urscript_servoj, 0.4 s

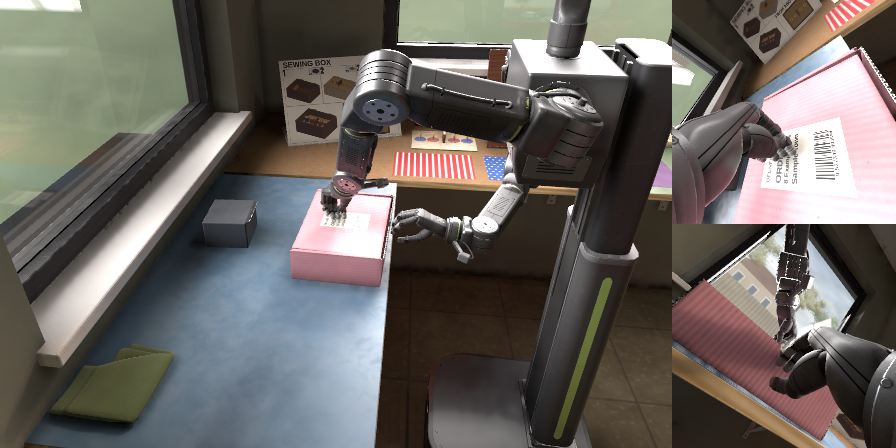R joints -12 18 -64 105 79 66 -81, 342 -7 49, 85 0 -53, 53 0 85, 15, tips 13 25 104, 18 53 105, 3 53 105, -11 54 102, -23 56 92. L joints 108 10 -147 101 -10 -9 125, 483 -14 88, 3 -5 -100, -47 88 -5, 0, tips 11 -56 95, 17 -32 101, 3 -38 101, -10 -40 101, -23 -44 91. Torso joints 728. Base. Camera 295 1093 753, 15 -84 -52, -98 -17 -1
servoj([-0.2016, 0.3106, -1.1109, 1.8293, 1.3849, 1.1581, -1.4151]) # right
rq_move(206) # right
set_thumb([0.013, 0.025, 0.104]) # right
set_index([0.018, 0.053, 0.105]) # right
set_middle([0.003, 0.053, 0.105]) # right
set_ring([-0.011, 0.054, 0.102]) # right
set_little([-0.023, 0.056, 0.092]) # right
servoj([1.8896, 0.1731, -2.5628, 1.7673, -0.1771, -0.1501, 2.1738]) # left
rq_move(255) # left
set_thumb([0.011, -0.056, 0.095]) # left
set_index([0.017, -0.032, 0.101]) # left
set_middle([0.003, -0.038, 0.101]) # left
set_ring([-0.010, -0.040, 0.101]) # left
set_little([-0.023, -0.044, 0.091]) # left
set_torso([0.728])
set_base([0.000, 0.000, 0.0000])

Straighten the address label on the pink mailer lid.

servoj([-0.2017, 0.3104, -1.1105, 1.8311, 1.3868, 1.1574, -1.4174]) # right
set_thumb([0.012, 0.025, 0.104]) # right
set_index([0.017, 0.053, 0.105]) # right
set_little([-0.024, 0.056, 0.092]) # right
servoj([1.8819, 0.1777, -2.5619, 1.7656, -0.1794, -0.1477, 2.1694]) # left
set_thumb([0.017, -0.070, 0.085]) # left
set_index([0.015, -0.022, 0.095]) # left
set_middle([0.004, -0.036, 0.100]) # left
set_ring([-0.010, -0.042, 0.102]) # left
set_base([0.000, 0.000, 0.0002])
